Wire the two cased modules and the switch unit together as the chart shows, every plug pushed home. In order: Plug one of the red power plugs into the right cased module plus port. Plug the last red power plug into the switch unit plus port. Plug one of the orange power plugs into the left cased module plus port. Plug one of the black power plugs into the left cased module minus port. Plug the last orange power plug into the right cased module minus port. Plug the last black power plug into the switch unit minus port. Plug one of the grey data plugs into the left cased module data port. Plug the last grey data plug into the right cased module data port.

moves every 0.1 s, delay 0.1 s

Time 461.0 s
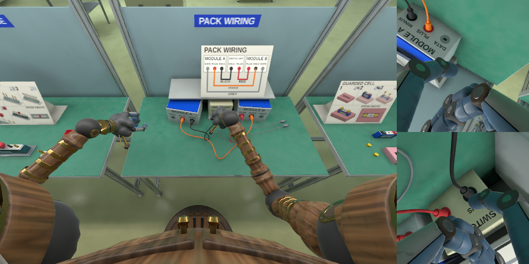C556 R531695406491574566490433574000t500535615i525499679m500493640r475500679e583675271 L416674377536570562465572440000t500466614i524500679m499508639r475501679e342626241 E500556

R509484478500495500500e476509476
R507488481500496500500e467508479
R507489482500496500500t500499507e463507480
R508488482501497500500m500492488
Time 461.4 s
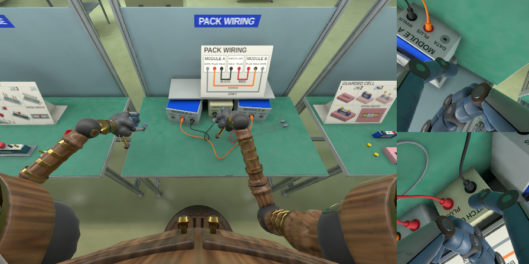C556 R535686396485573567484432571000t500535614i525499679m500492640r475500679e566680256 L416674377536570562465572440000t500465614i524500679m499508639r475501679e342626242 E500556

R509488481501497500500e445502482 Lt500501506
R509488479501496500500e459499487
R509488478500496500500m500492488e470498489
R512487477500496500500t500499506e478497491 Lt500500506
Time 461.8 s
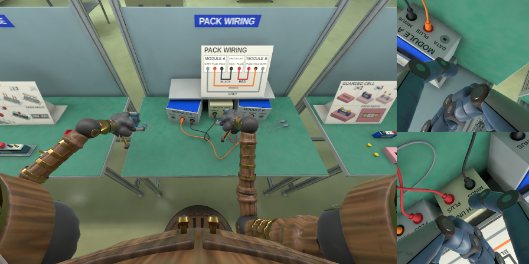C556 R538681389481572567481430569000t500535615i525499679m500492640r475500679e548681250 L417674377536570562465572440000t500466614i524500679m499508639r475501679e342626242 E500556

R515484472501494500500e482498489 Lt500500507
R517482466501493500500
R517482466501493501500
R515485470501494501500t500500507
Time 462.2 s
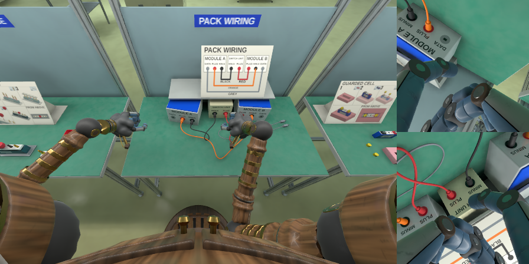C556 R544674377475571566475429566000t500535614i525499679m500492640r475500679e537679245 L417674378536570562465572440000t500465614i524500679m499508638r475501679e342626242 E500556

R513488475500495500500
R511491480500497500500 Lt500501506
R507495488
hold
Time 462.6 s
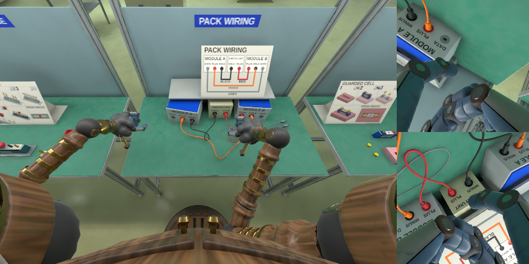C556 R549669366470569566471428563000t500535614i525499679m500492639r475500679e532678242 L416674378536570562465572440000t500465615i524500679m499508639r475501679e342626242 E500556

R501500499499499500500t500499506 Lt500500506
Lt500500507
hold
B500499500
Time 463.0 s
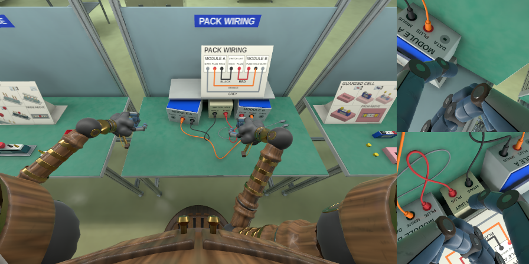C556 R550668365470570565471428563000t500535615i525499679m500492640r475500679e533678243 L416674378536570562465572440000t500465614i524500679m499508639r475501679e342626242 E500556

Rt500500507 B500495500
B501487500
Lt500501506 B502478500
B503469500
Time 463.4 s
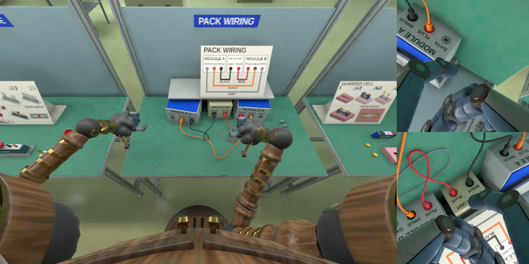C556 R551668365470570565470428563000t500535614i525499679m500492639r475500679e535678243 L417674378536570562465572440000t500465615i524500679m499508639r475501679e344626242 E500556

B504460500
Rt500499506 Lt500500506 B505453500
Lt500500507 B505447500
B505442500
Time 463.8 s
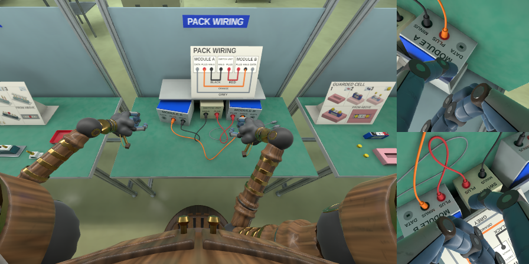C556 R551668365470570565471428563000t500535615i525499679m500493640r475500679e537678243 L417673378536570562465572440000t500465614i524500679m499508639r475501679e346627243 E500556

B505438501
Rt500499507 B506435500
B506433500
Lt500501506 B506433500
